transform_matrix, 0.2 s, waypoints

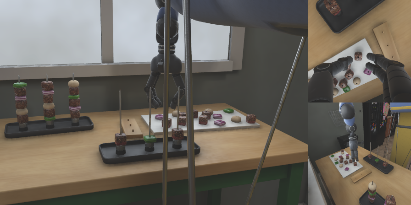R 790 -143 106, -1 0 -100, 67 74 0, 37, tips 0 -31 177, 15 29 178, -15 29 178. Camera -246 346 414, 89 -38 -26, -39 -92 2
matrix: -0.740 0.673 -0.006 0.790 0.673 0.740 0.004 -0.143 0.008 -0.001 -1.000 0.106; gripper: 0.037; thumb: 0.000 -0.031 0.177; index: 0.015 0.029 0.178; middle: -0.015 0.029 0.178

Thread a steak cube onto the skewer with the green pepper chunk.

matrix: -0.720 0.694 -0.001 0.795 0.694 0.720 0.002 -0.152 0.002 0.001 -1.000 0.089
